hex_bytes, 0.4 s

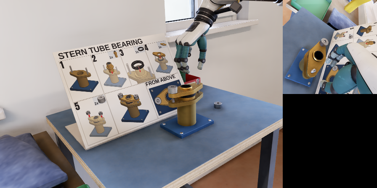R 144 207 767, 1 100 0, -88 0 -47, 40, tips 15 19 124, 24 74 125, 7 74 125, -10 40 66, -21 39 59. Base. Camera 383, -3 34 94, 100 9 0

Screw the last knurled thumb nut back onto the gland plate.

7BC70481B8007F647A948800800800800800800800800800800800800800800800800800800
